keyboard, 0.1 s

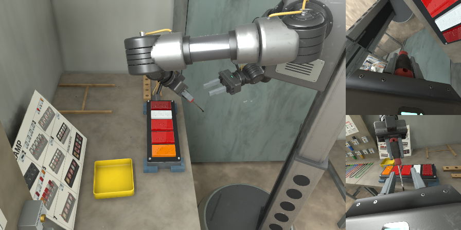R 194 767 1040, -91 21 -36, -36 0 93, 41. L 100 761 982, 60 76 23, -53 16 84, 32. Base. Camera 967, 4 66 75, 100 -6 0

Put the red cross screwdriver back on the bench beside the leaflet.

L> f1 w5 i1 e1 l1 x32
